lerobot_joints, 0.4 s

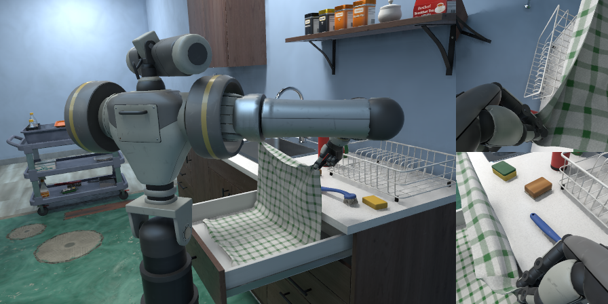R joints 75 87 -83 105 106 -56 33, 447 -355 1072, -29 55 -78, 92 -7 -39, 0, tips 12 30 105, 20 39 104, 5 39 105, -8 36 47, -18 35 43. L joints 94 11 -112 53 -24 22 90, 730 -70 1106, 51 -22 -83, -8 95 -30, 0, tips 13 -41 104, 20 -38 104, 5 -43 107, -9 -36 47, -18 -35 43. Torso joints 324. Camera -672 -493 1425, 90 37 -25, 36 -93 -6
{"right_j1.pos": 75.3, "right_j2.pos": 86.7, "right_j3.pos": -82.8, "right_j4.pos": 105.4, "right_j5.pos": 105.6, "right_j6.pos": -55.9, "right_j7.pos": 32.6, "right_grip.pos": 0, "right_thumb_x.pos": 11.8, "right_thumb_y.pos": 30.3, "right_thumb_z.pos": 105.3, "right_index_x.pos": 20.0, "right_index_y.pos": 38.7, "right_index_z.pos": 104.4, "right_middle_x.pos": 5.5, "right_middle_y.pos": 38.7, "right_middle_z.pos": 105.5, "right_ring_x.pos": -8.1, "right_ring_y.pos": 35.8, "right_ring_z.pos": 46.7, "right_little_x.pos": -18.2, "right_little_y.pos": 35.0, "right_little_z.pos": 42.7, "left_j1.pos": 94.3, "left_j2.pos": 10.8, "left_j3.pos": -112.0, "left_j4.pos": 52.6, "left_j5.pos": -24.3, "left_j6.pos": 21.9, "left_j7.pos": 89.9, "left_grip.pos": 0, "left_thumb_x.pos": 13.4, "left_thumb_y.pos": -40.6, "left_thumb_z.pos": 104.3, "left_index_x.pos": 20.5, "left_index_y.pos": -37.9, "left_index_z.pos": 104.0, "left_middle_x.pos": 5.5, "left_middle_y.pos": -42.7, "left_middle_z.pos": 107.1, "left_ring_x.pos": -8.8, "left_ring_y.pos": -35.7, "left_ring_z.pos": 46.8, "left_little_x.pos": -18.4, "left_little_y.pos": -34.7, "left_little_z.pos": 42.8, "t1.pos": 323.9}

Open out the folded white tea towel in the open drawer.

{"right_j1.pos": 74.2, "right_j2.pos": 86.8, "right_j3.pos": -83.3, "right_j4.pos": 104.9, "right_j5.pos": 106.9, "right_j6.pos": -53.5, "right_j7.pos": 28.6, "right_grip.pos": 0, "right_thumb_x.pos": 15.4, "right_thumb_y.pos": 57.7, "right_thumb_z.pos": 93.3, "right_index_x.pos": 15.2, "right_index_y.pos": 27.2, "right_index_z.pos": 99.0, "right_middle_x.pos": 3.1, "right_middle_y.pos": 26.5, "right_middle_z.pos": 97.8, "right_ring_x.pos": -8.2, "right_ring_y.pos": 35.6, "right_ring_z.pos": 46.8, "right_little_x.pos": -17.8, "right_little_y.pos": 34.6, "right_little_z.pos": 43.0, "left_j1.pos": 93.4, "left_j2.pos": 11.0, "left_j3.pos": -111.5, "left_j4.pos": 53.1, "left_j5.pos": -24.7, "left_j6.pos": 20.7, "left_j7.pos": 88.7, "left_grip.pos": 0, "left_thumb_x.pos": 15.8, "left_thumb_y.pos": -64.5, "left_thumb_z.pos": 92.3, "left_index_x.pos": 16.5, "left_index_y.pos": -30.0, "left_index_z.pos": 100.1, "left_middle_x.pos": 3.5, "left_middle_y.pos": -27.1, "left_middle_z.pos": 97.9, "left_ring_x.pos": -9.0, "left_ring_y.pos": -35.9, "left_ring_z.pos": 46.5, "left_little_x.pos": -18.0, "left_little_y.pos": -34.7, "left_little_z.pos": 42.8, "t1.pos": 324.0}
